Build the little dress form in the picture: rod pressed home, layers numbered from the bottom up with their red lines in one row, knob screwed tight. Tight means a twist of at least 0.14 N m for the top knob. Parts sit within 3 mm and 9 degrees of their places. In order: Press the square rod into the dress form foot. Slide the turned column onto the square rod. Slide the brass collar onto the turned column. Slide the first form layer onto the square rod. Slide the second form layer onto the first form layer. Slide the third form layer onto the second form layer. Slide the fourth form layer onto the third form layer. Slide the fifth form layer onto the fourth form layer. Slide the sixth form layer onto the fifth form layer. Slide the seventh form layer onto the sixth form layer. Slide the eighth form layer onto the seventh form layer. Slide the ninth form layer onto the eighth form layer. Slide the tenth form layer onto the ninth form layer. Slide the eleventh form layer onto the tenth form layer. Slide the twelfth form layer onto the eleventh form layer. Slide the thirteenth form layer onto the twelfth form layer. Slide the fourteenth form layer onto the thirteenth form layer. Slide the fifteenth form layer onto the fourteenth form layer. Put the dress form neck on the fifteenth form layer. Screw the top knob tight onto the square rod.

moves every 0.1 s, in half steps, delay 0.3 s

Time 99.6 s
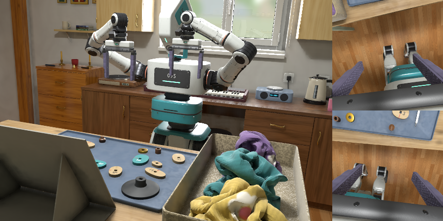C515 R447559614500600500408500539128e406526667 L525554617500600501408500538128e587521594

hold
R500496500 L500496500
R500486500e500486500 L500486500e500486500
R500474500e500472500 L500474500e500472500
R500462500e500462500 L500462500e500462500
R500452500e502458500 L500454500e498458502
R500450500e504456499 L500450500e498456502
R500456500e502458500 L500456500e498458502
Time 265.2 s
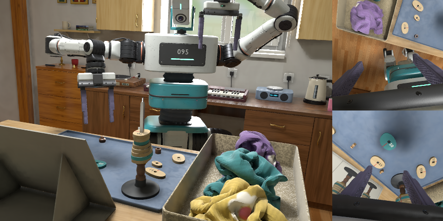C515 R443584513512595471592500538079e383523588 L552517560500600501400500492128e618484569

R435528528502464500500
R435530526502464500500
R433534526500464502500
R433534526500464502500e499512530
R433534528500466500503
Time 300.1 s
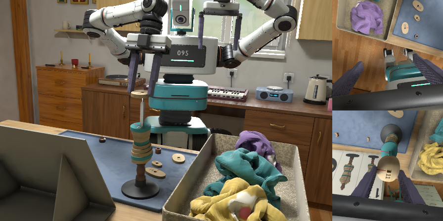C515 R483547474488595471593500463055e436497542 L552517560500600501400500492128e617485569

R502504500
R502506498
R500508498
R500508500
R500506500
R500506500
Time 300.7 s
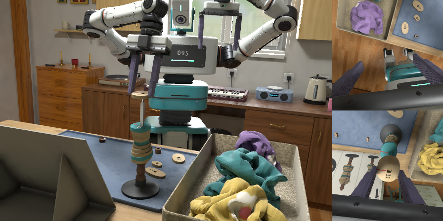C515 R484548473488595471593500463055e436498542 L552517560500600501400500492128e617485569

R500510500
R500510502
R500510502
R500510500
R502510500
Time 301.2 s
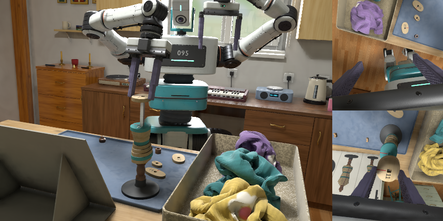C515 R484551474488595471593500463055e435499542 L552517560500600501400500492128e617485569

R502508498
R500508498
R500508500
R500508502
hold
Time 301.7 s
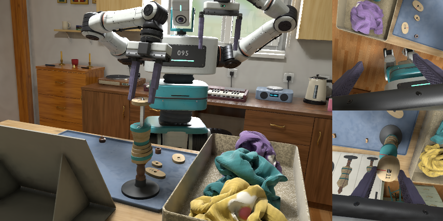C515 R484553473488595471593500463055e435500541 L552517560500600501400500492128e617485569

hold
hold
R500504500
R500508500
R500516500
R500524498
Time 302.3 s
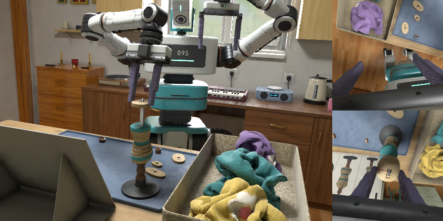C515 R484555474488595471593500463055e434501541 L552517560500600501400500492128e617485569

R500532498
R498536500
R498538500
R498538500
R500532500
